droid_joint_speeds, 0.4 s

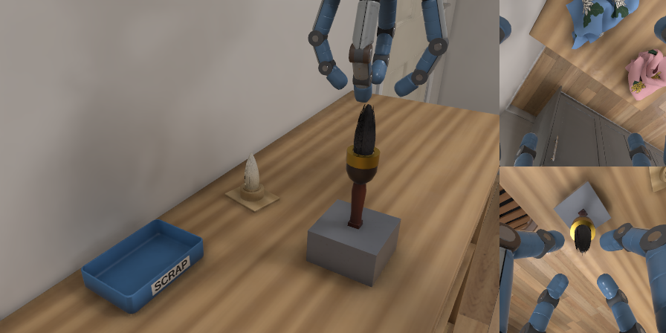R joints 51 102 -94 123 98 -80 143, 568 -186 293, 0 0 -100, 29 -96 0, 63, tips 0 -42 178, 40 0 178, 0 40 178, -40 0 178. L joints 69 86 -82 93 -93 98 -66, 675 516 297, 0 0 -100, 0 -100 0, 195, tips 0 110 179, 110 0 179, 0 -110 179, -110 0 179. Torso joints 430. Camera 296 336 461, 61 -64 -46, -73 -68 -2

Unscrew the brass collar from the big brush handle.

[-0.04, -0.14, -0.20, 0.00, -0.23, 0.10, 0.44, 0.70, 0.000, 0.008, -0.003, -0.019, 0.000, -0.004, 0.000, -0.019, -0.004, 0.017, 0.000, -0.004, 0.00, 0.00, 0.00, 0.00, 0.00, 0.00, 0.00, 0.00, 0.000, 0.000, 0.000, 0.000, 0.000, 0.000, 0.000, 0.000, 0.000, 0.000, 0.000, 0.000, -0.001]
